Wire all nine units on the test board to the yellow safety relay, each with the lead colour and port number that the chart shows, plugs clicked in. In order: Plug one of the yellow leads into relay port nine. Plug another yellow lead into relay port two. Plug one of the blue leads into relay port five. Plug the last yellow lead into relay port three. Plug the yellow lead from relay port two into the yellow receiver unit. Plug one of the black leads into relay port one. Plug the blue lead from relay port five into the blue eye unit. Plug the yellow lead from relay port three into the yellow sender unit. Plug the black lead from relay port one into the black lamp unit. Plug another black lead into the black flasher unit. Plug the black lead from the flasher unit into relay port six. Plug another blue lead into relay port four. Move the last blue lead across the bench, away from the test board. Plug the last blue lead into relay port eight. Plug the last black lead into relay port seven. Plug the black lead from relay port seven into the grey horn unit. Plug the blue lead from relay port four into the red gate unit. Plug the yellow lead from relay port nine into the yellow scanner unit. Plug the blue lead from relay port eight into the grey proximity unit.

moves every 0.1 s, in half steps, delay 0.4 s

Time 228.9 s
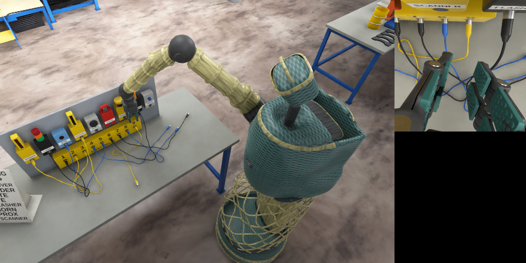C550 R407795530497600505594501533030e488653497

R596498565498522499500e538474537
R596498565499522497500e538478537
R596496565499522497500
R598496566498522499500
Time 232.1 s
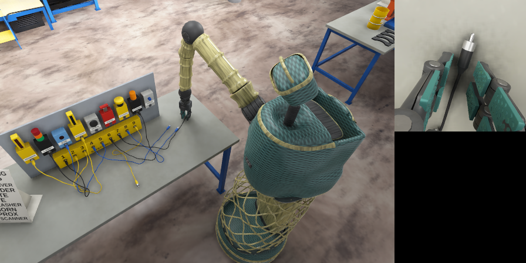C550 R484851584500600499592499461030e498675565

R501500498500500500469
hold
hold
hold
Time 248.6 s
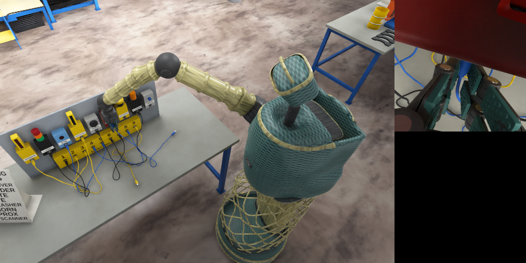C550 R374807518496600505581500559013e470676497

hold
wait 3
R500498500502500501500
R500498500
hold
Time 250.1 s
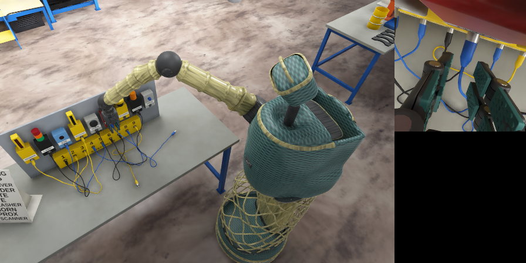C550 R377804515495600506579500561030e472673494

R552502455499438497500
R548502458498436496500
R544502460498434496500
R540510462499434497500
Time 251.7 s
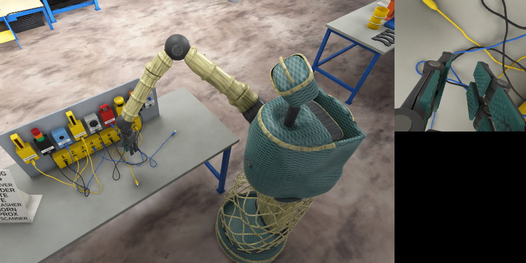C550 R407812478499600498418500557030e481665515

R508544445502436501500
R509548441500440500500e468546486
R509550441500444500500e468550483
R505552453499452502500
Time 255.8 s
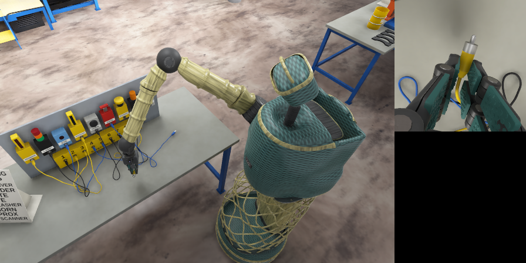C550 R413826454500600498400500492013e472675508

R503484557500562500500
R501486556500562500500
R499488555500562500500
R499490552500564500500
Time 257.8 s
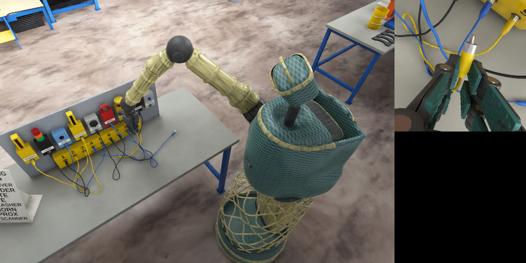C550 R405808516495600504566500576013e484658500

R494498508
hold
hold
hold
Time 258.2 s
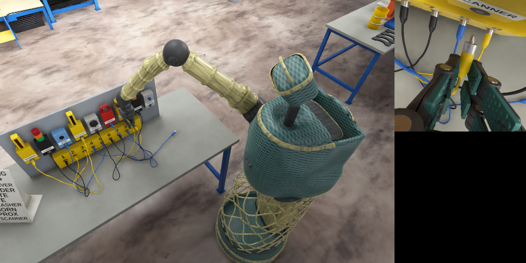C550 R398807527496600506581500559013e480663500

R491500506502502501500
R484500513502504501500
R483498515503504502500
R487496515506502506500
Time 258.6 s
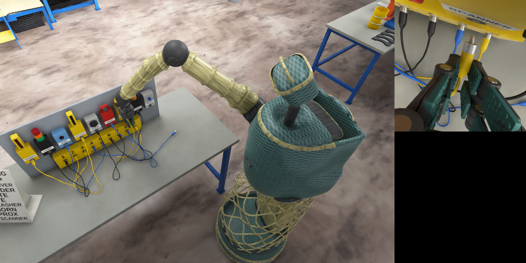C550 R397807528496600506581500559013e480663501

R490496515507500507500
R490492515508498506500
R491492513507500504500
hold
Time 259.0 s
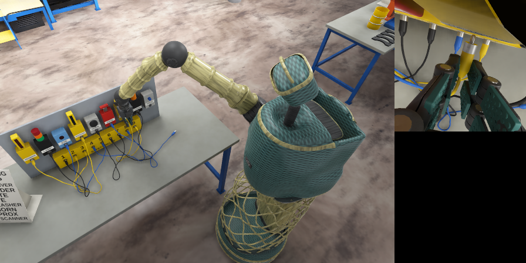C550 R394807530495600508582500557013e479665500

R497494505
R499494502
hold
R502496501
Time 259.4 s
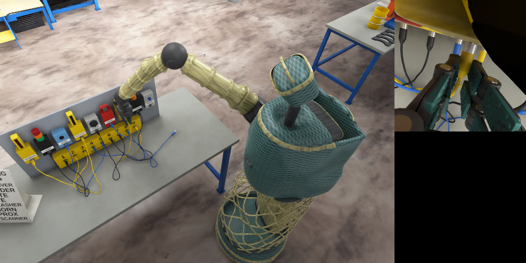C550 R393807532492599511582500557013e478665498

R501496503
hold
R501496503500500500517
hold
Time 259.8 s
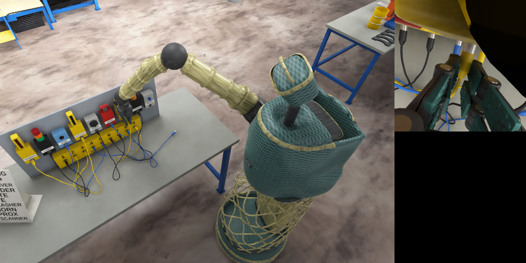C550 R393807532492599512582500557013e478665497

hold
hold
hold
hold
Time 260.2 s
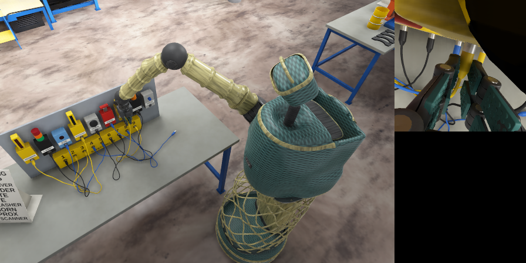C550 R393807532491599512582500557013e479665498

R511488488
R518476476
R532456466498508499500
R548446467498516499500
R572458486498524499500
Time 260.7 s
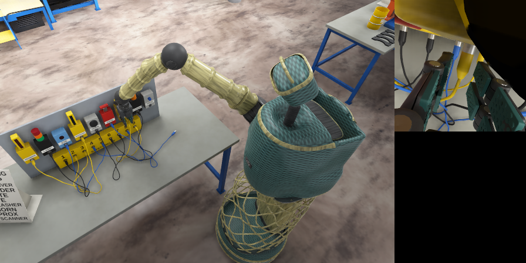C550 R393807532491599512582500557030e478665497

R594478508497528498500
R601490522495532497500
R601496522495536497500
R599496521495538497500e537466503
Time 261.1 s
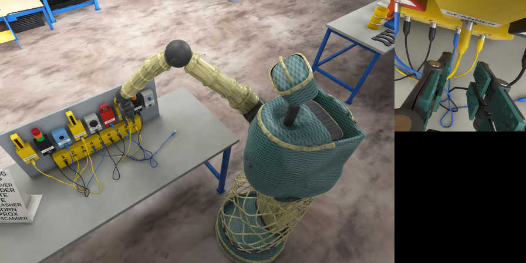C550 R399799526492599512585500553030e485657492

R596496519495538497500e534468506
R596498522495540497500e533472505
R594502522497540498500
R590508524496540499500
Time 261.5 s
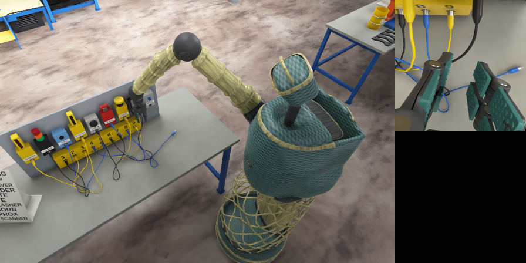C550 R417796529495599510594501535030e494648490

R588520523496540499500
R582540521496540499500
R570560518496538499500
R544584513496536499500
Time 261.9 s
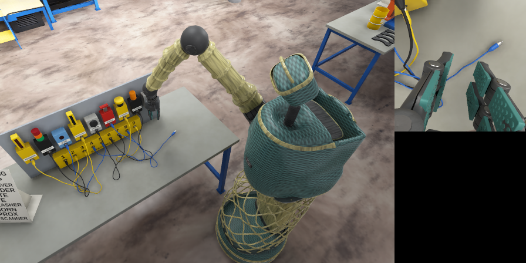C550 R438796533499600508600501506030e501641491

R520600509496534499500
R503608507497532501500
R495608504497530501500
R496594502496524502500
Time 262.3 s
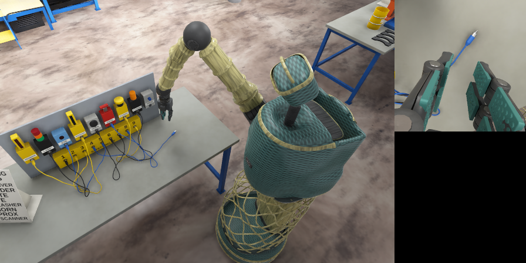C550 R458804538500600504596501473030e502641499

R498578503498516503500
R499554502501508503500
R501534498
R502516497
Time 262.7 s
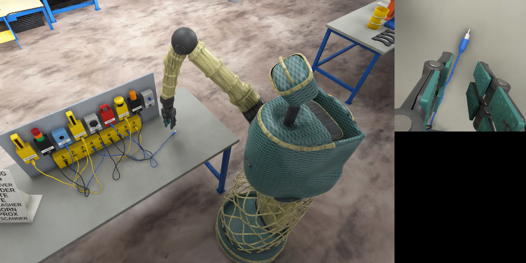C550 R460827540501600501587499451030e488655511

hold
hold
hold
R501512498
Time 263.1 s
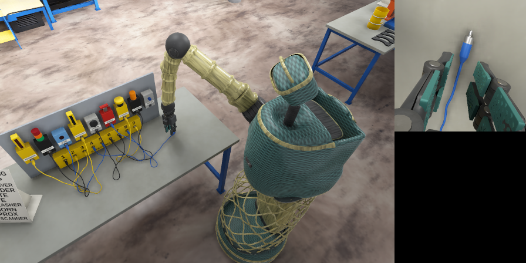C550 R459840541500600500583500444030e481665519

R502528497
R503542499500498500500
R502546501
R503538499
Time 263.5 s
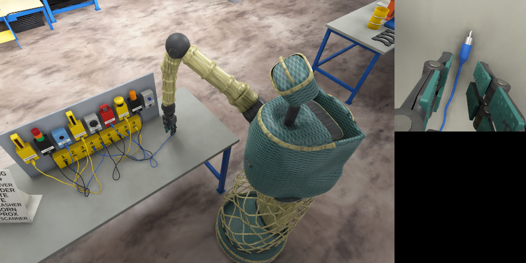C550 R459840541500600500583500444030e481666520

R501524498
R501510498
hold
hold
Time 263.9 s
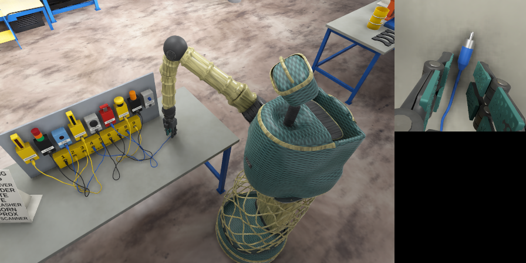C550 R460849541500600500583500445030e477673525

hold
R501502498500500500470
hold
hold
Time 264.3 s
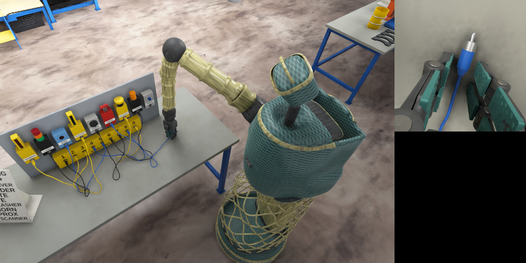C550 R460852540500600500583500445030e476676527

hold
hold
hold
R500492500
R500476500
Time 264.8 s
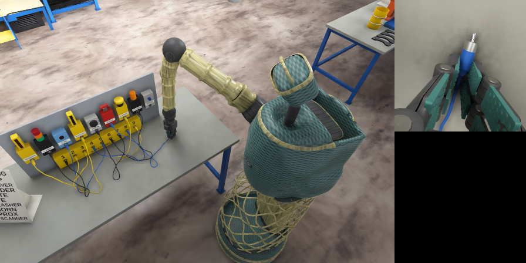C550 R460852540500600500583500445013e476676527

R503452499500492500500
R506426494500480500500
R507412493500466500500
R511412495501456498500
R500418500501450498500
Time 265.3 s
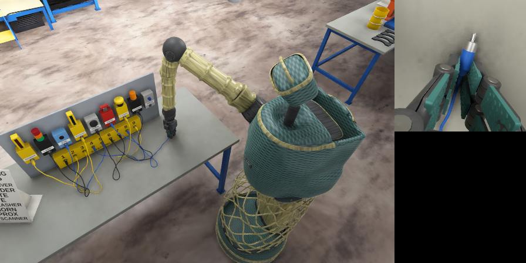C550 R460850540500600500583500445013e477674526

R484428502501448498500
R471436507503446499500e533460479
R462444510503446499500e528470490
R455452513503446499500e523478501
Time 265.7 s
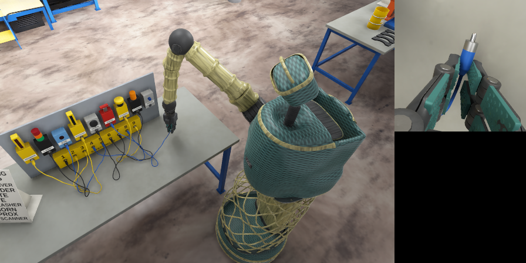C550 R461833540499600500594501465013e486659520

R450456517503446499500
R447458522502448501500
R444462530502450501500
R447468536502456501500
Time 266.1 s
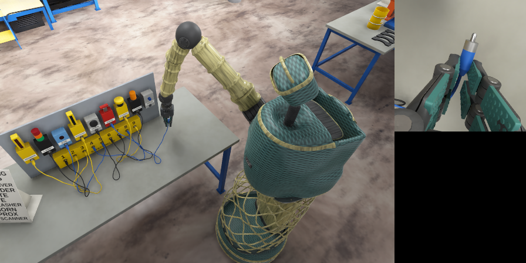C550 R456819541500600501600500504013e494649516

R452478542500464500500
R460488541500476500500
R473496533502490501500
R485498519502496501500
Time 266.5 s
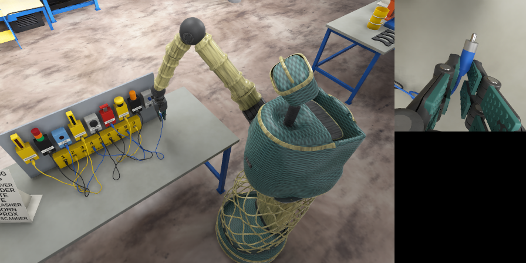C550 R445810546499600502591500542013e498647520

R496498507
hold
hold
hold
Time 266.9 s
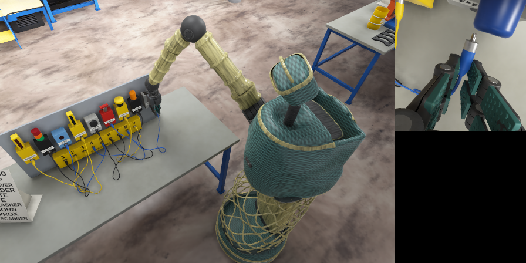C550 R436807555499600502581500558013e499649527

R494500506500502500500
R487498513
R484498516502502501500
R486498517505500503500
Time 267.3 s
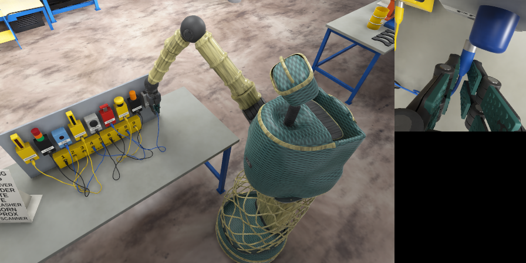C550 R435807556498600502581500559013e499649528

R487496515507500504500
R487496515507500504500
R488494514506500506500
R494496508
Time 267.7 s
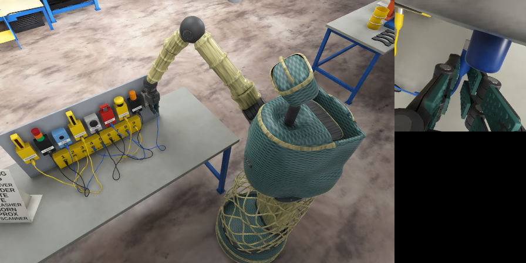C550 R433807558498600502581500558013e498651528

R497496505
R499498502
hold
R499496502
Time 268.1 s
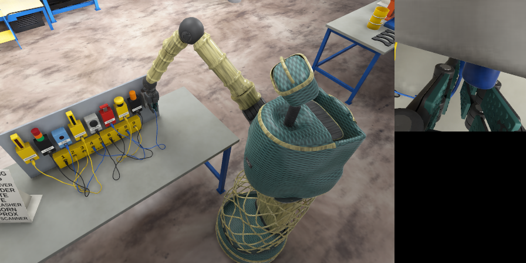C550 R432807560497600505581500558013e497651527

hold
hold
R499496502502502501517
hold
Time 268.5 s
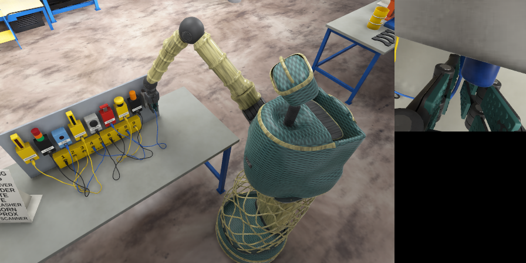C550 R432807560496600505581500559013e497651527

hold
hold
hold
hold
R509492490
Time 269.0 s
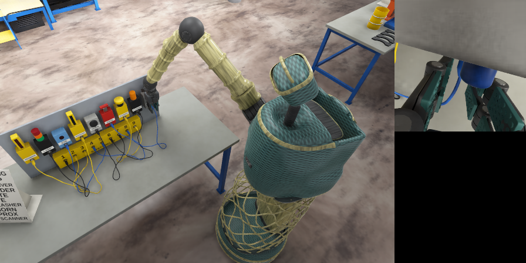C550 R431806560496600506581500558030e497650527

R517480478
R527458463498500499500
R536440450
R547442433497500498500
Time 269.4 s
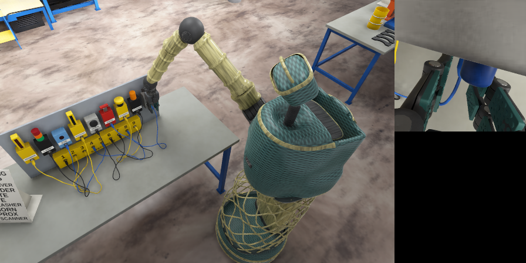C550 R432806560495600506582500558030e497650526

R560456418494500494500
R565468411493500493500
R563474414493500496500
R555480426495500497500e545470472
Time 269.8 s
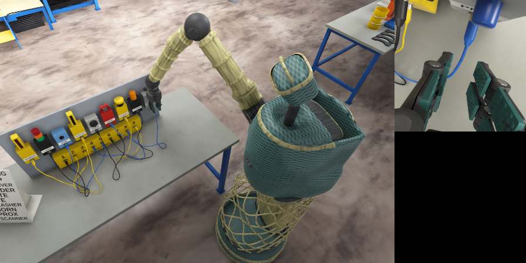C550 R438797551496600505581500558030e504643521

R547484440e536476479
R533488457e524484482
R520494470497500498500e513490487
R508498484e506498494
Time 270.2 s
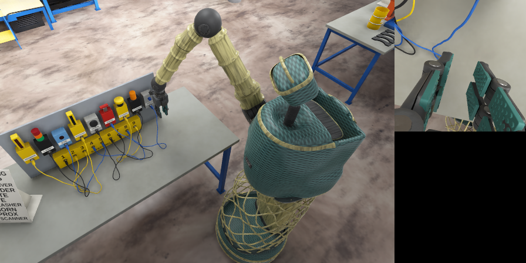C550 R451790533499600501581500558030e514634511

R503500495e502500501
Re501500503
hold
hold
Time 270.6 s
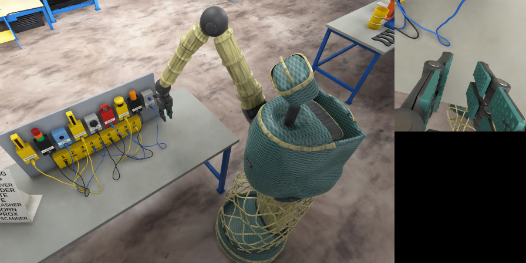C550 R457788525500600500581500558030e520629506

hold
hold
hold
hold
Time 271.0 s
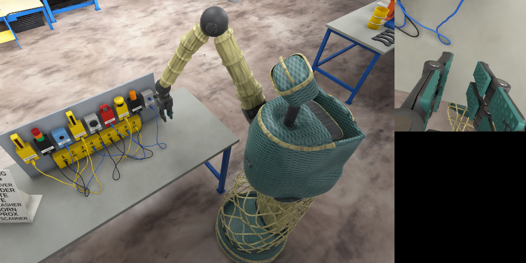C550 R458788525500600500581500558030e521630506

hold
hold
hold
hold
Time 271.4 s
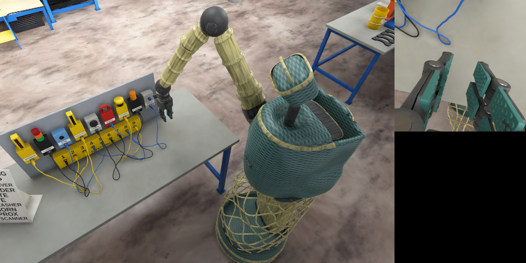C550 R457788525500600500581500558030e521630506

hold
hold
hold
hold
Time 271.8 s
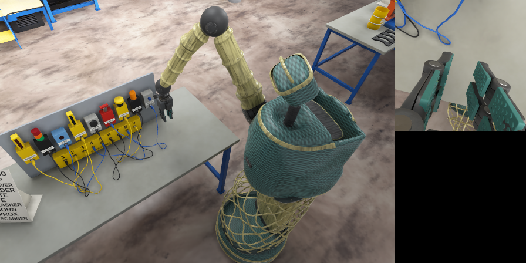C550 R457788525500600500581500558030e521630506

done
